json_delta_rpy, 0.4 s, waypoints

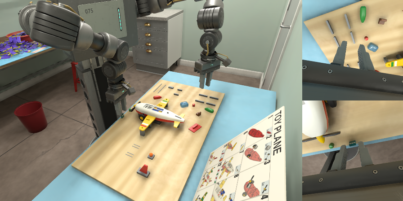R 358 -95 854, 0 0 -100, 40 -92 0, 27. L 524 262 919, 0 0 -100, -12 -99 0, 27. Camera 986 -390 1364, -67 49 -56, 62 79 -4

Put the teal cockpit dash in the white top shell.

{"right": {"position": {"x": -0.7, "y": 0.2, "z": -14.5}, "rotation": {"roll": 0.0, "pitch": 0.0, "yaw": 0.5}}, "left": {"position": {"x": -0.2, "y": 0.1, "z": 0.1}}}
